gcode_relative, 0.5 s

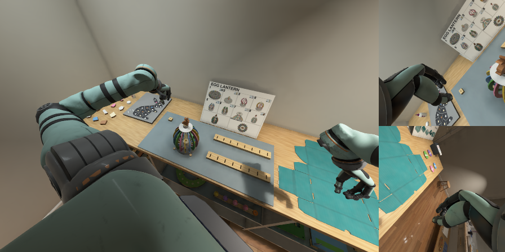R 487 -231 257, -36 -16 -92, 26 -96 7, 9, tips 13 28 105, 17 50 105, 4 50 105. L 341 509 325, 1 14 -99, -95 -31 -5, 24, tips 12 -21 105, 18 -58 105, 3 -58 105. Base. Head 44 48. Camera 48 57 717, 48 46 -75, 69 -72 0

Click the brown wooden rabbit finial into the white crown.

T1 G91 G1 X0.5 Y-0.1 Z-0.2
T2 G91 G1 X-4.0 Y18.4 Z2.8 A0.0 B0.0 C0.0 S24.7
